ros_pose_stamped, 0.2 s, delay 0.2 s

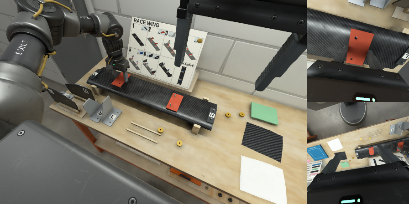R 316 23 543, 0 0 -100, 0 100 0, 110. L 582 462 127, -1 -1 -100, -1 100 -1, 57. Base. Head 26 52. Camera 118 34 683, 55 27 -79, 44 -90 0
right_pose: {position: {x: 0.3160, y: 0.0229, z: 0.5428}, orientation: {x: 0.001, y: 1.000, z: 0.000, w: 0.001}}
right_gripper: {position: 0.1100}
left_pose: {position: {x: 0.5817, y: 0.4617, z: 0.1266}, orientation: {x: 0.007, y: -1.000, z: 0.004, w: 0.004}}
left_gripper: {position: 0.0570}
base: {forward: 0.0000, left: 0.0000, turn_left: 0.000}
head: {pan: 0.455, tilt: 0.907}

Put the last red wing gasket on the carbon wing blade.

right_pose: {position: {x: 0.3159, y: 0.0224, z: 0.5420}, orientation: {x: 0.001, y: 1.000, z: 0.000, w: 0.000}}
left_pose: {position: {x: 0.5814, y: 0.4650, z: 0.1194}, orientation: {x: 0.006, y: -1.000, z: 0.002, w: 0.004}}
left_gripper: {position: 0.0483}
base: {forward: 0.0002, left: 0.0000, turn_left: 0.000}
head: {pan: 0.453, tilt: 0.907}
